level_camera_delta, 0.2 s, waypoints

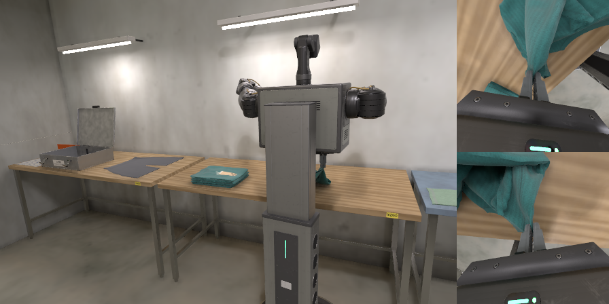R 515 482 1605, 0 100 0, 99 0 -11, 4. L 317 399 1782, -1 100 1, -4 0 -100, 5. Base. Camera 646, -1 23 97, 100 6 0

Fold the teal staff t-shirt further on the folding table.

R500501500500500500502 L500500501500500500495 B500500500
